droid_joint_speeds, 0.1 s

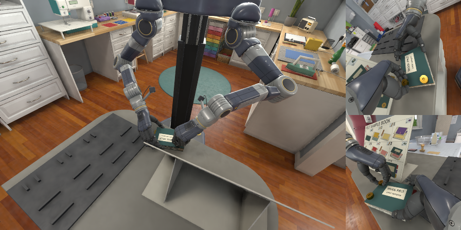R joints 97 36 -121 107 53 -32 27, 426 -84 31, 4 69 -72, 100 2 8, 92, tips 18 1 124, 21 114 119, 1 101 127, -13 115 117, -28 112 97. L joints 37 63 -95 91 73 -51 -19, 460 21 41, 0 1 -100, -33 94 1, 14, tips 15 -31 124, 23 -60 124, 6 -60 124, -10 -40 58, -21 -40 53. Torso joints 522. Base. Camera 883 -4 597, -73 -5 -69, -14 99 7

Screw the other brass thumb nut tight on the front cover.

[0.00, 0.00, 0.00, 0.00, 0.01, 0.00, 0.00, 0.20, 0.000, 0.000, 0.000, 0.000, 0.000, 0.000, 0.000, 0.000, 0.000, 0.000, 0.000, 0.000, 0.000, 0.000, 0.000, -0.49, 0.08, 0.39, -0.84, 1.18, -0.91, -2.23, 1.00, 0.000, 0.000, 0.000, 0.000, 0.000, 0.000, 0.000, 0.000, 0.000, 0.000, 0.000, 0.000, 0.000, 0.000, 0.000, 0.000, 0.000, 0.000, 0.00]
